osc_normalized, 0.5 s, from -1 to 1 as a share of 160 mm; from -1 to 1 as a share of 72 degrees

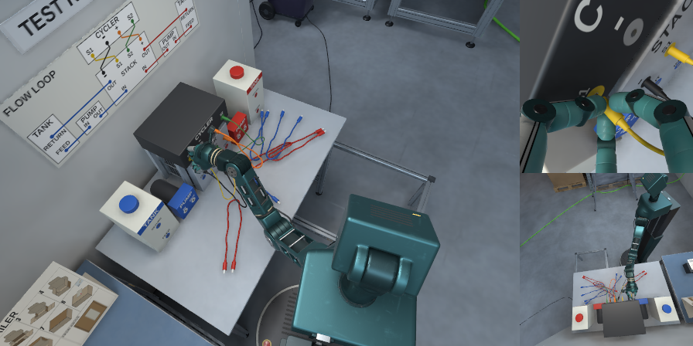R 425 554 1091, 21 66 -73, -19 -70 -69, 6, tips 0 -9 148, 10 6 151, -11 6 150. Base. Camera -106 102 2055, 47 18 -86, 25 -96 -6

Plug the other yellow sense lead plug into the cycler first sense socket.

[-0.004, -0.003, 0.002, 0.073, -0.033, 0.001, 0.91, 0.000, -0.006, 0.007, 0.000, 0.000, 0.000, 0.000, 0.006, 0.005, 0.000, 0.000, 0.000]
